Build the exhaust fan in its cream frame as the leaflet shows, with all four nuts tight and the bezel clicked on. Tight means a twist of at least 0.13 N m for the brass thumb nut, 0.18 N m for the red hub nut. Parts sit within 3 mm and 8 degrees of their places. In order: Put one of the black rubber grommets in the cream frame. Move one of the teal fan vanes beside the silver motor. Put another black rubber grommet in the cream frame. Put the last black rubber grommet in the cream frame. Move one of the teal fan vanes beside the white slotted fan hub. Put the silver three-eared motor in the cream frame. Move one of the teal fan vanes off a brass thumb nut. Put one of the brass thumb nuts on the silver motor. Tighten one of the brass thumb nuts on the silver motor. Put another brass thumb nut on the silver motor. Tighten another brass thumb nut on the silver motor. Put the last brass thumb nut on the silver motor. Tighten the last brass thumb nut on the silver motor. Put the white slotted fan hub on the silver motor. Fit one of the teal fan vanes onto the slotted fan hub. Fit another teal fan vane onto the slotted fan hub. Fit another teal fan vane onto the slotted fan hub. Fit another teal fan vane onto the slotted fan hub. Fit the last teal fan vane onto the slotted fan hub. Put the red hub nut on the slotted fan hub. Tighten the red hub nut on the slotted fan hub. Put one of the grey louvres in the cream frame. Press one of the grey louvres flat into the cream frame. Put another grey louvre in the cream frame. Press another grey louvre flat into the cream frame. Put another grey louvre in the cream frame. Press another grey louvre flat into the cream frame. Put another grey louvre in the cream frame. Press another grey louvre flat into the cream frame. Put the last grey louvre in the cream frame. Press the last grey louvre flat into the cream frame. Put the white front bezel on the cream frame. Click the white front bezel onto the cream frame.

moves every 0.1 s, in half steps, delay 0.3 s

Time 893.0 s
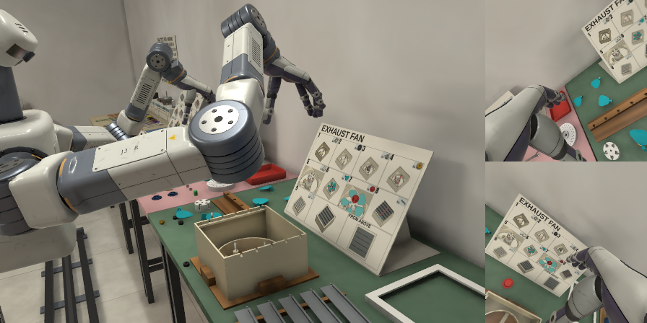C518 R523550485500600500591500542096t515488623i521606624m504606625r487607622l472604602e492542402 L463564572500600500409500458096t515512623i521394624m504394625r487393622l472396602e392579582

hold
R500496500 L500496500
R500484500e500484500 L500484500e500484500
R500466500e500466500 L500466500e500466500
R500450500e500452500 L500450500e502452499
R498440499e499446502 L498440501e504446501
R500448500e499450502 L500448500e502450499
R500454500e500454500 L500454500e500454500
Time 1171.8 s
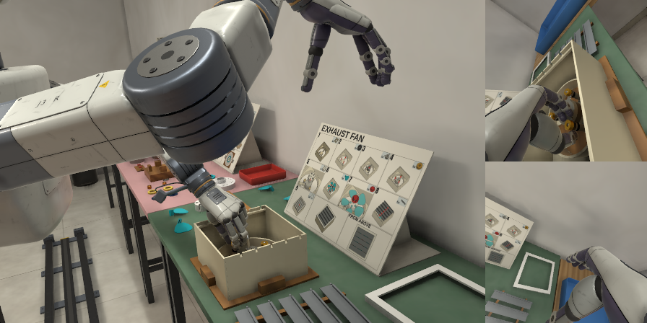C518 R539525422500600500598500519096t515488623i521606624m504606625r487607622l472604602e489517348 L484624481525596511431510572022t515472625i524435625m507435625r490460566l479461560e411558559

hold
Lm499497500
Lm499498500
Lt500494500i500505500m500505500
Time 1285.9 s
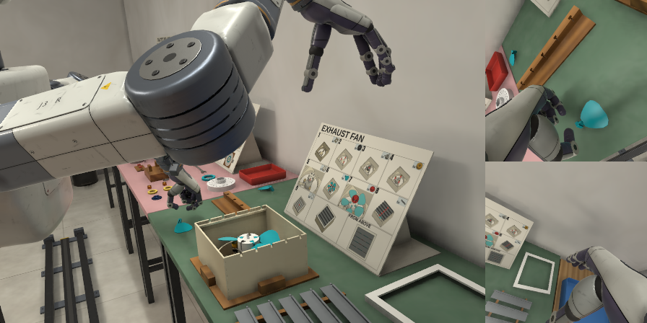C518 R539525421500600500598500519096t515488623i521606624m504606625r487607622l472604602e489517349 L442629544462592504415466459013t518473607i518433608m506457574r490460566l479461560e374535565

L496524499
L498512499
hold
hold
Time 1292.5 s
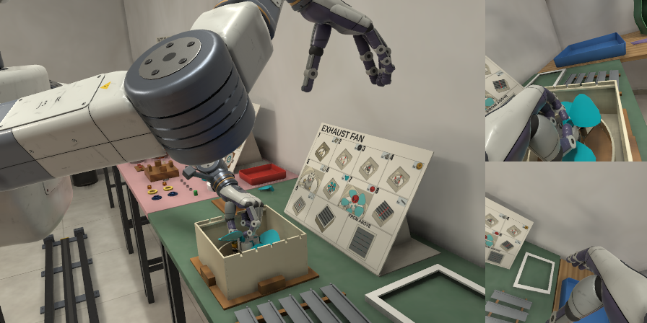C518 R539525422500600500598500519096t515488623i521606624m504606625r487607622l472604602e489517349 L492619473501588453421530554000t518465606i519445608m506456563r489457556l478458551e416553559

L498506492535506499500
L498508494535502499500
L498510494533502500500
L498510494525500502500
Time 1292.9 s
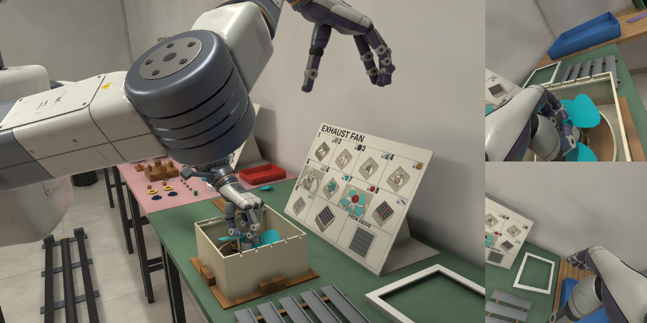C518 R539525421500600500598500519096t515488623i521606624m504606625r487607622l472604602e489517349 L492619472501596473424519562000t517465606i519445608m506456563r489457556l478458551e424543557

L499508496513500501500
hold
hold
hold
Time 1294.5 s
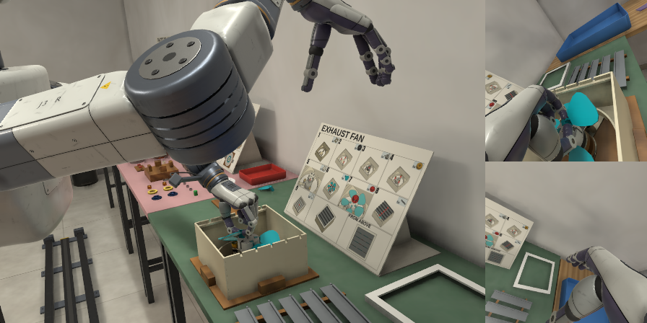C518 R539525422500600500598500519096t515488623i521606624m504606625r487607622l472604602e489517349 L492617472519595477423529557000t519466606i519446608m506455563r489457556l478458551e418551559

hold
L500500500495506503500
L502502499491510506500
L505506503491508506500
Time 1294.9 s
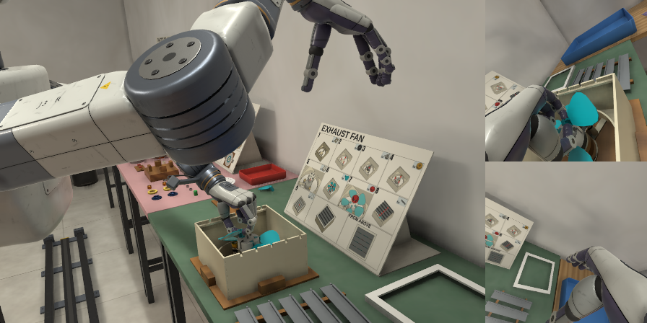C518 R539525421500600500598500519096t515488623i521606624m504606625r487607622l472604602e489517349 L492617472523594475424533555000t519466606i519446608m506455563r489457556l478458551e414554559

L502514501
L501514502499502502500
L500510500
L500506500
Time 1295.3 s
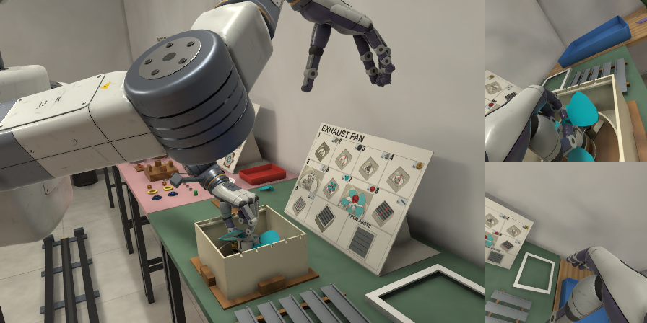C518 R539525422500600500598500519096t515488623i521606624m504606625r487607622l472604602e489517349 L492617472519593470425533557000t519466606i519446608m506455563r489457556l478458551e416550559

L500506500
L501504502
L501504504
L500504506
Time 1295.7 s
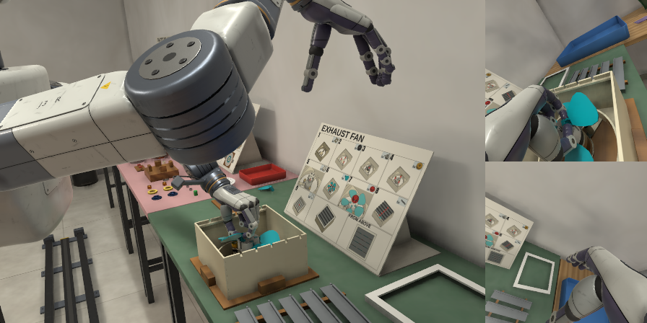C518 R539525422500600500598500519096t515488623i521606624m504606625r487607622l472604602e489517349 L492619472517593469425533558000t519466606i519446608m506455563r489457556l478458551e417550559

L500504506504500499500
L500504500518502499500
L500504494537506499500
L502504491545506499500
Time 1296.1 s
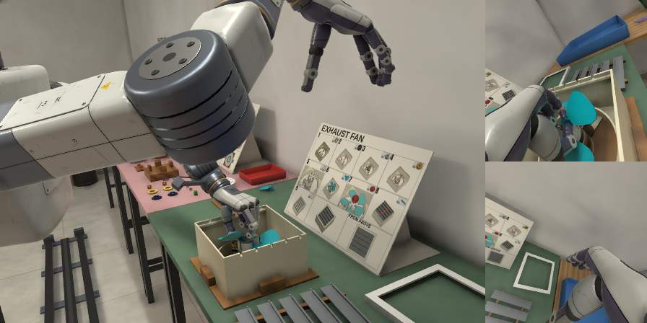C518 R539525421500600500598500519096t515488623i521606624m504606625r487607622l472604602e489517349 L492620473517594469425533558000t519465606i520446608m506455563r489457556l478458551e417550559

L500506492545506497500
L500506492539504498500
L500506494533502500500
L501506496521500501500
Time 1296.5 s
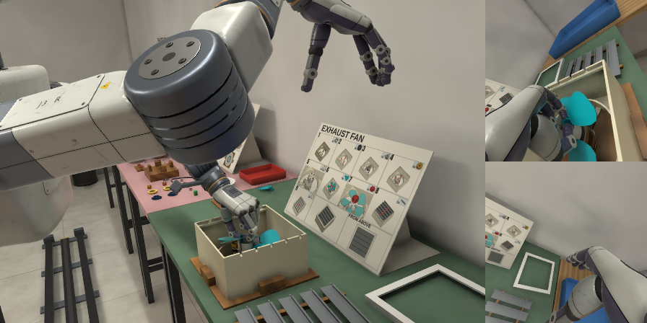C518 R539525421500600500598500519096t515488623i521606624m504606625r487607622l472604602e489517349 L492621473518598491428519566000t519465606i519446608m506455563r489457556l478458551e421550558

L499506498
hold
hold
Lt500498499i500502499
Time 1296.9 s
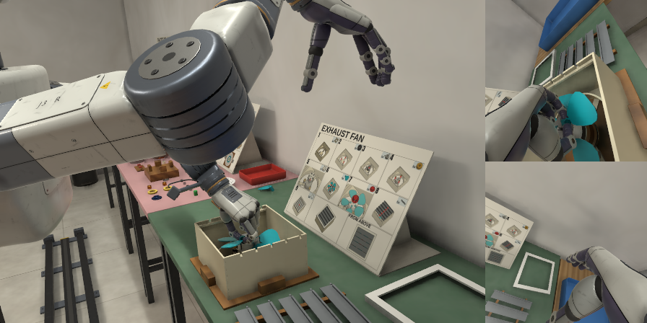C518 R539525421500600500598500519096t515488623i521606624m504606625r487607622l472604602e489517349 L492621473518598509429507570000t519465606i520446608m506455563r489457556l478458551e428550554

Lt500501500i500501500
Lt500502500i500498500
Lt500505501i500496500
Lt500507501i499490500m500501503r500501502l500501501
Lt500507502i498490500m500501506r501503503l501503503
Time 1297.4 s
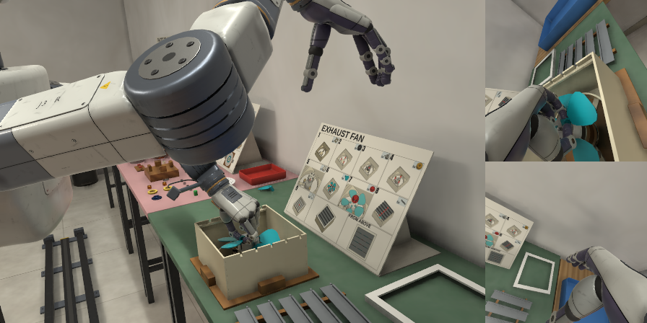C518 R539525422500600500598500519096t515488623i521606624m504606625r487607622l472604602e489517349 L492621473518598510429507570000t518466606i519446607m506455563r489457556l478458551e428550554

Lt499506502i498491501r500502506l500501503
Lt499505502m500500506r500501504l501501505
Li500501501m500501505r500500503l501501504
Li500503500m500501505r500500502l501501504
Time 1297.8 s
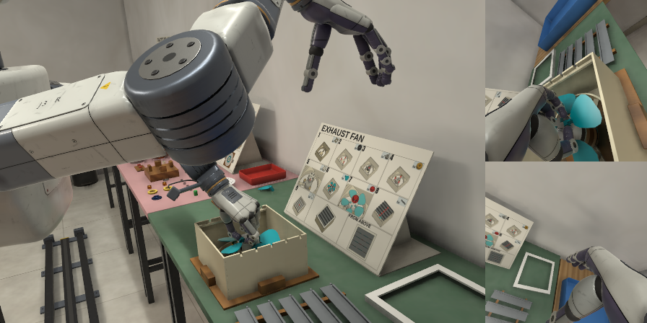C518 R539525421500600500598500519096t515488623i521606624m504606625r487607622l472604602e489517349 L492621472518598510429507570009t518471605i519437607m506456566r490459558l478459552e428550554

L501498502r500500502
L501484502t500499502r500500504l500500502
L497476505498500507500t500499500i500502499r500500502l500500501
L491476506499500519500t501495498i501504498m500500497r500499499l500500498
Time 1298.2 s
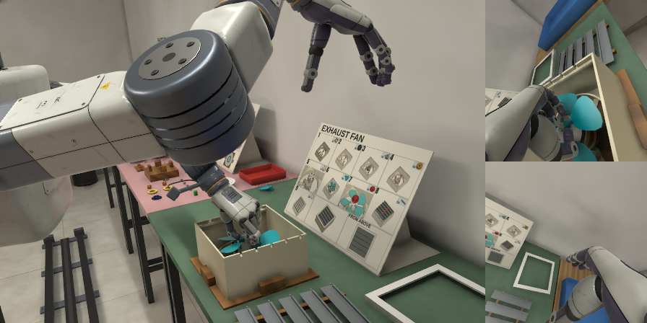C518 R539525421500600500598500519096t515488623i521606624m504606625r487607622l472604602e489517349 L492621472518598510429506570013t517473606i518435608m506457573r490460562l479461558e428550554

L486484508499498529500t501495497i501505498r500500497l501500497e518454497
L486488510498498533500t500499499i500500501m500500501r500500501l500500501
L490496511497498530500t500498500i500501500m500500501r500500501l500500501
L494508508497500521500t500500501i499497501m500500502r500500502l500500502
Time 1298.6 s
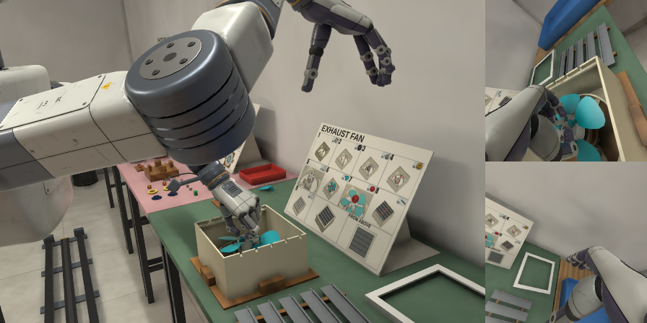C518 R539525422500600500598500519096t515488623i521606624m504606625r487607622l472604602e489517349 L491618473513599509428503569010t517472606i518437607m506457573r490460565l478461559e428546555

L498516507499500513500t500500501m500499501r500500501
L499522504
L501518502r500500501
L500512500
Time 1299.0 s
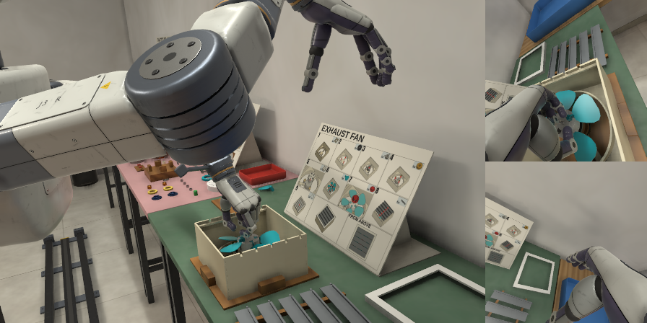C518 R539525421500600500598500519096t515488623i521606624m504606625r487607622l472604602e489517349 L488617475494600508428490569006t517469606i518439607m506457573r490460565l478461559e431540554

hold
hold
hold
L500472500t500503500i500497500
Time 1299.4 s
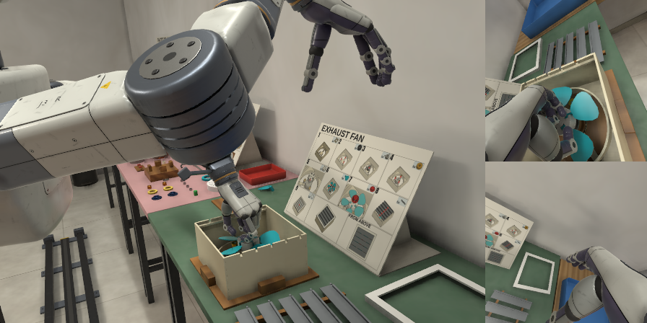C518 R539525422500600500598500519096t515488623i521606624m504606625r487607622l472604602e489517349 L488620476491599508428488569008t517469606i518436608m506456574r490460566l479461559e432541553

L502448506500498500500
L508444539497488497500
L514460577493476496500e439476534
L517478607488466495500
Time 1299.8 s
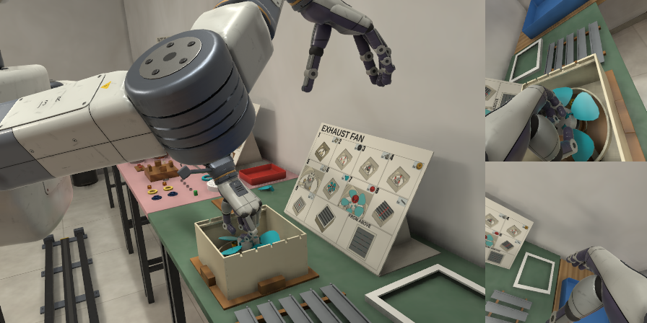C518 R539525422500600500598500519096t515488623i521606624m504606625r487607622l472604602e489517349 L488617476492599508428488569011t517471606i518435608m506456574r490460566l479461559e432541553

L520488617488462493500
L523496620488460493500
L523496620490460492500
L520498619492462492500
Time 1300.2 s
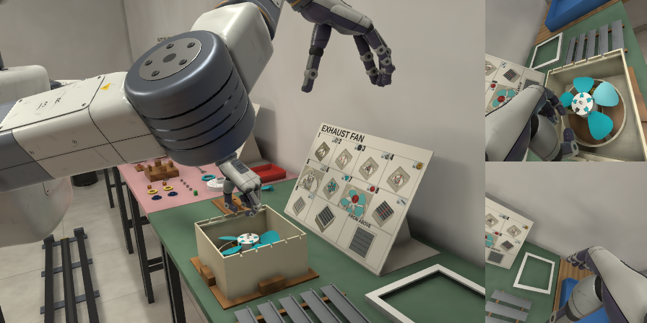C518 R539525421500600500598500519096t515488623i521606624m504606625r487607622l472604602e489517349 L491610491494600501417494556013t517472606i518433608m506456574r490460566l479461559e421536559

L520498619491462490500
L520500619491460490500e451494511
L521504621493460487500
L521506621495460487500
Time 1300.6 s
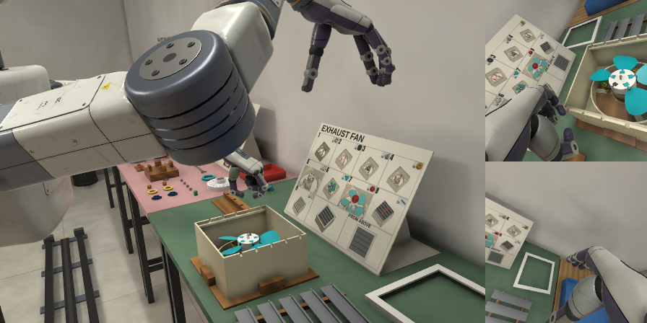C518 R539525421500600500598500519096t515488623i521606624m504606625r487607622l472604602e489517349 L496609513500600493406502533013t517472606i518433608m506456574r490460566l479461559e406537564

L520510619495462487500
L520514617495462487500
L519518615495462489500
L520522617497460488500
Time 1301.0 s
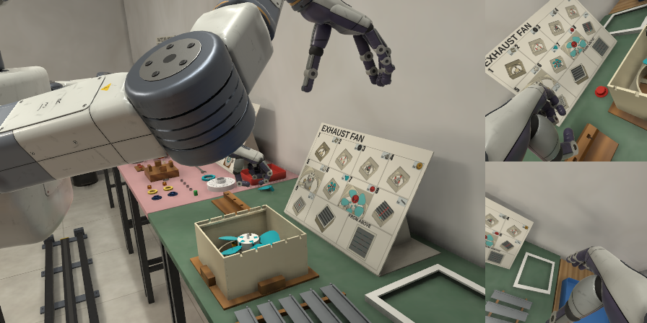C518 R539525422500600500598500519096t515488623i521606624m504606625r487607622l472604602e489517349 L500610537510599489401511506013t517472606i518433608m506456574r490460566l479461559e397537566

L521524614498462486500
L519528615498462486500
L519528613498462486500
L521528612500460485500
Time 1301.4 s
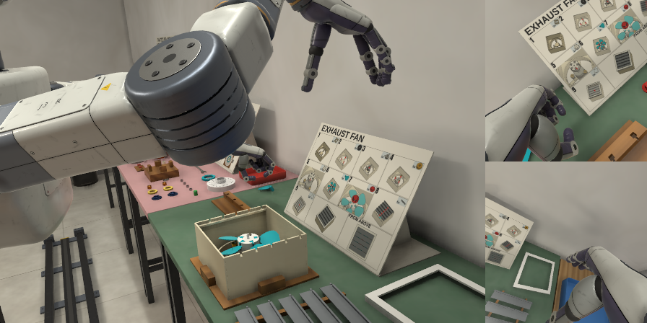C518 R539525422500600500598500519096t515488623i521606624m504606625r487607622l472604602e489517349 L504614559521597490404518480013t517472606i518433608m506456574r490460566l479461559e395538566

L521528612501462487500
L522528610503462487500
L520528602503464487500
L515534573502474491500
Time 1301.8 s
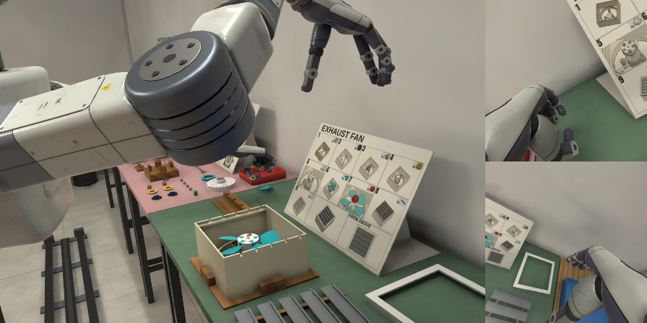C518 R539525422500600500598500519096t515488623i521606624m504606625r487607622l472604602e489517349 L508619582532595496414527456013t517472606i518433608m506456574r490460566l479461559e398543565

L509536543501484496500
L506526515
L503512503
L500500500502500499500
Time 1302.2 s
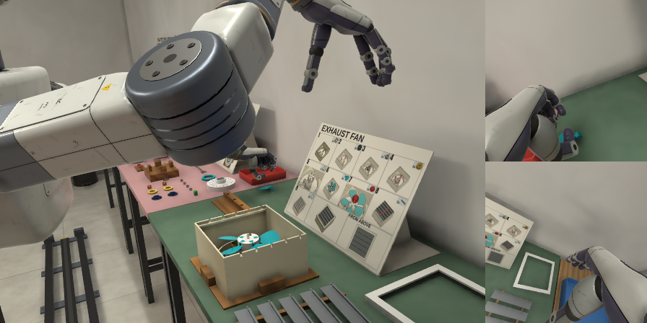C518 R539525422500600500598500519096t515488623i521606624m504606625r487607622l472604602e489517349 L512625599538592504427532440013t517472606i518433608m506456574r490460566l479461559e403552563

L500500500
hold
L502510499
L504528499
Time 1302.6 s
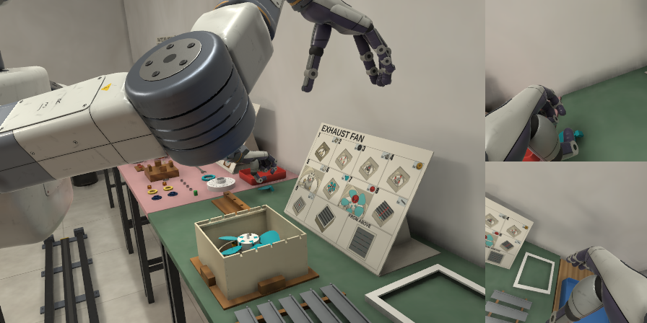C518 R539525421500600500598500519096t515488623i521606624m504606625r487607622l472604602e489517349 L512627601538592505428533439013t517472606i518433608m506456574r490460566l479461559e405556562

L506542500
L508546500
L507538502
L504530501
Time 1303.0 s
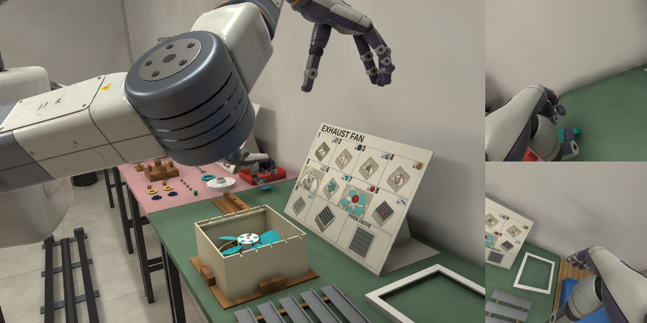C518 R539525421500600500598500519096t515488623i521606624m504606625r487607622l472604602e489517349 L513631601539592505428533439013t517472606i518433608m506456574r490460566l479461559e406557561

L504518501
L502510499
hold
hold
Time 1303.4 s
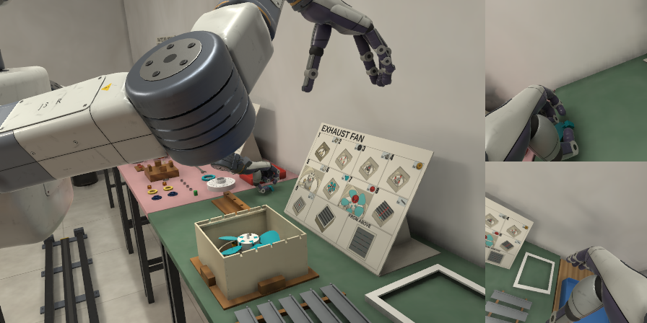C518 R539525422500600500598500519096t515488623i521606624m504606625r487607622l472604602e489517349 L514638601538592505428533439013t517472606i518433608m506456574r490460566l479461559e410563558

hold
hold
hold
L501498502
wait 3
Lt500495500i500505500
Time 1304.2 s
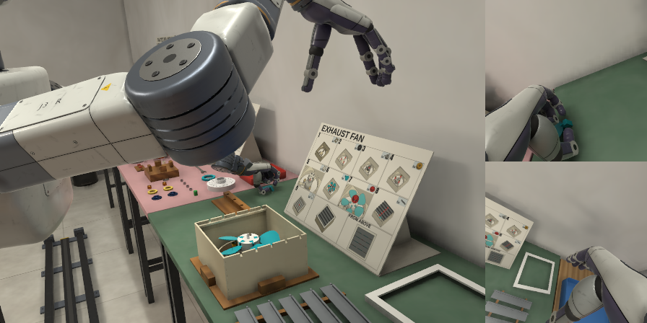C518 R539525422500600500598500519096t515488623i521606624m504606625r487607622l472604602e489517349 L514638601538592505428533439013t517472606i518433608m506456574r490460566l479461559e410564557

hold
Li500505500
Li501505500
Lt500499500i501505500
Lt500499500i501505500
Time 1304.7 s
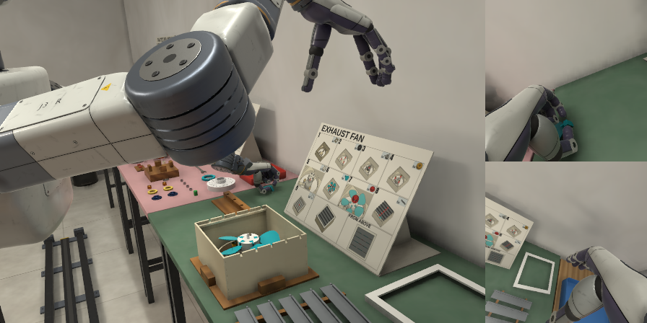C518 R539525422500600500598500519096t515488623i521606624m504606625r487607622l472604602e489517349 L514638601539592505428533439007t518468606i518437608m506456574r490460566l479461559e410564557

Lt500497500i500505500
Lt500497500i500505500
Lt500499500i500501500
Lt500499499i500502498m500500499r500500499
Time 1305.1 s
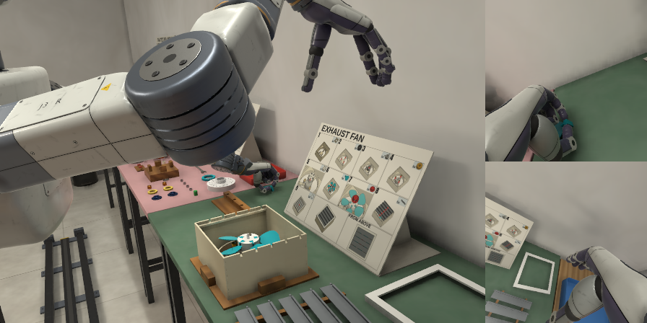C518 R539525422500600500598500519096t515488623i521606624m504606625r487607622l472604602e489517349 L514638601539592505428533439002t517467606i519443608m506456574r490460566l479461559e410564557

L500500500t501497498i501504497m500500497r500500497l501500497
hold
Lt501495498i501505498m500500497r500500497
Lt500495498m500500497r500500497l501500497
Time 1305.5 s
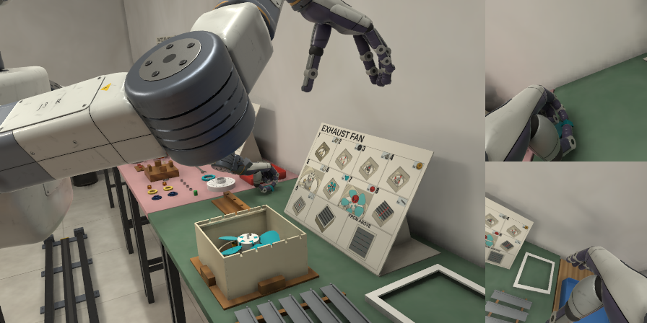C518 R539525421500600500598500519096t515488623i521606624m504606625r487607622l472604602e489517349 L514638601539592505428533439000t517466606i519445608m506456574r490460566l479461559e410564557

Lm500500497
Lm500500497r500500497
Lm500500497r500500497l500500498
hold
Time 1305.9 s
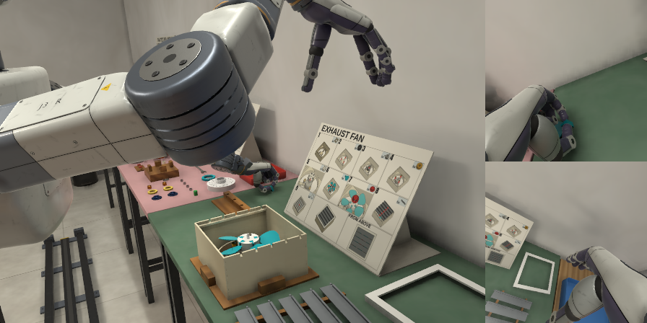C518 R539525421500600500598500519096t515488623i521606624m504606625r487607622l472604602e489517349 L514638601539592505428533439000t518465606i519445608m506456569r490460562l479461555e410564557

L500494500m500500497r500499498l500499498
L500486500
L499476490502502499500e490476511
L496468470502506501500m500499498r499499499l500499499e479470516
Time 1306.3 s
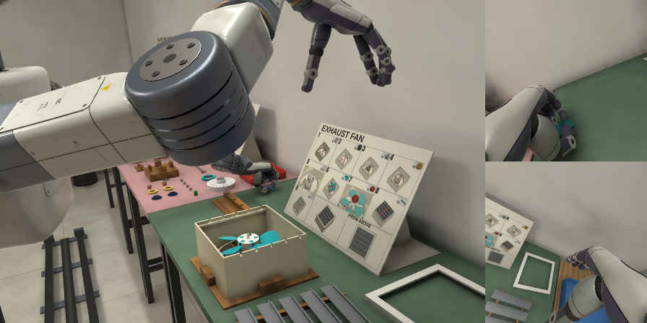C518 R539525422500600500598500519096t515488623i521606624m504606625r487607622l472604602e489517349 L514638601539592505428533439000t517465606i519445608m507456566r490460559l479461553e410564557

L492460446505512505500
L488456422506516509500
L486452405508518508500r500499499l500499499
L484450397510520508500
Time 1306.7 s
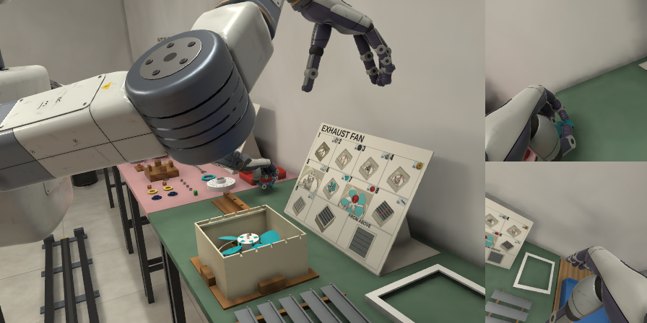C518 R539525422500600500598500519096t515488623i521606624m504606625r487607622l472604602e489517349 L514633598538592505427534441000t517465606i519445608m507455563r490459557l479459552e408560559

L484450397510520508500
L486452398510520508500
L486454396510520508500
L485454394510522508500
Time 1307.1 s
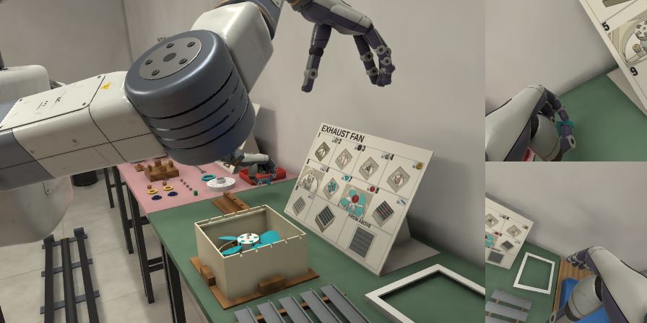C518 R539525421500600500598500519096t515488623i521606624m504606625r487607622l472604602e489517349 L511624579534594507418533453000t517465606i519445608m507455563r490458556l478458551e400553563

L483456395510522508500
L485462392510522508500
L484468391512522507500e510492499
L484472391514522505500e513492501
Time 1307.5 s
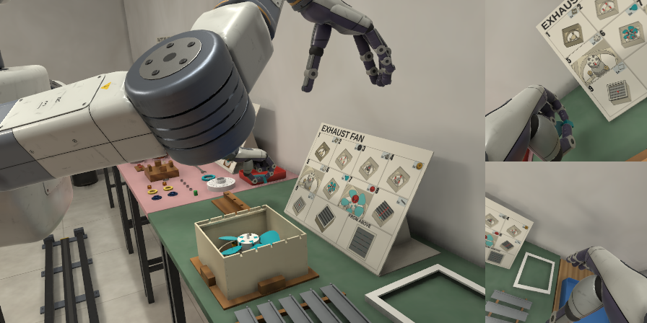C518 R539525421500600500598500519096t515488623i521606624m504606625r487607622l472604602e489517349 L508614559531595510411532467000t517465606i519445608m507455563r490458556l478458551e395548565

L484478389514522505500
L483484387514522505500
L483490387514522505500
L483496385514522505500
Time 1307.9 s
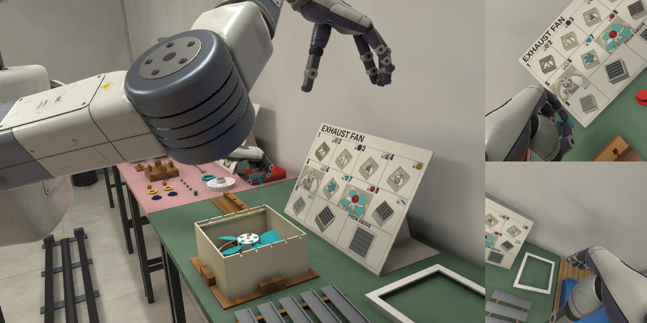C518 R539525422500600500598500519096t515488623i521606624m504606625r487607622l472604602e489517349 L504608538529595514406531483000t517465606i519445608m507455563r490458556l478458551e396546565

L483502385513522503500
L483504385513522503500
L481506387513522503500e561532474
L481506385515522500500e568532468
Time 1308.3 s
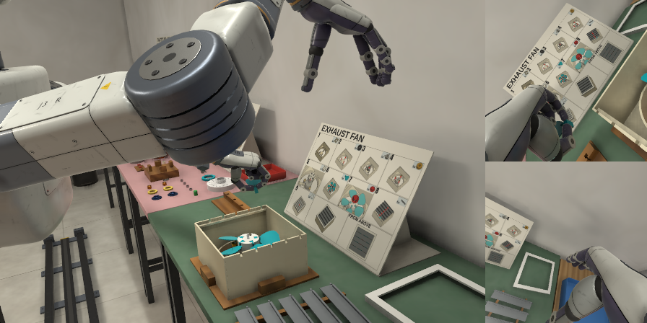C518 R539525422500600500598500519096t515488623i521606624m504606625r487607622l472604602e489517349 L501606516528594519404529500000t517465606i519445608m507455563r490458556l478458551e402550563

L484510391515522500500
L483520395512520499500
L488532422510516499500
L491544457
